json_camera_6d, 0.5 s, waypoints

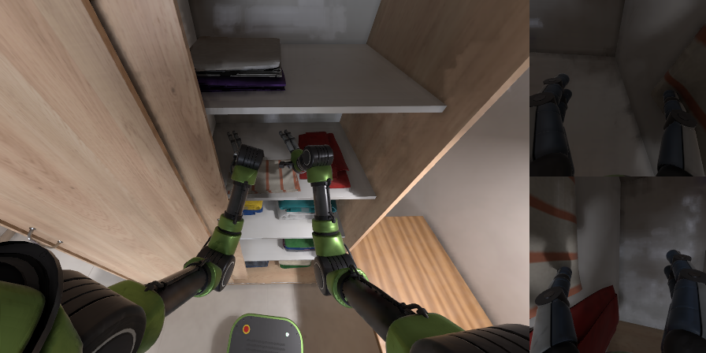R 87 -116 802, -38 -50 78, -10 -81 -57, 126, tips 0 -76 145, 12 74 147, -12 74 146. L -124 -112 798, -38 -49 78, 11 82 57, 126, tips 0 76 146, 12 -74 146, -12 -74 146. Base. Head 6 49. Camera 1847, 0 -66 -75
{"right": {"position": [0.087, -0.116, 0.802], "rotation": [-0.918, 0.300, -0.260, -0.104, -0.814, -0.571], "gripper": 0.126, "thumb": [0.000, -0.076, 0.145], "index": [0.012, 0.074, 0.147], "middle": [-0.012, 0.074, 0.146]}, "left": {"position": [-0.124, -0.112, 0.798], "rotation": [0.919, -0.298, 0.256, 0.107, 0.816, 0.568], "gripper": 0.126, "thumb": [0.000, 0.076, 0.146], "index": [0.012, -0.074, 0.146], "middle": [-0.012, -0.074, 0.146]}, "base": [0.000, 0.000, 0.000], "head": [0.101, 0.851]}

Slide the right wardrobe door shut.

{"right": {"position": [0.088, -0.121, 0.783], "rotation": [-0.916, 0.299, -0.269, -0.082, -0.795, -0.601], "gripper": 0.126, "thumb": [0.000, -0.076, 0.145], "index": [0.012, 0.074, 0.147], "middle": [-0.012, 0.074, 0.146]}, "left": {"position": [-0.122, -0.118, 0.780], "rotation": [0.916, -0.304, 0.261, 0.091, 0.792, 0.603], "gripper": 0.126, "thumb": [0.000, 0.077, 0.145], "index": [0.012, -0.074, 0.146], "middle": [-0.012, -0.074, 0.146]}, "base": [0.000, 0.000, 0.000], "head": [0.100, 0.852]}
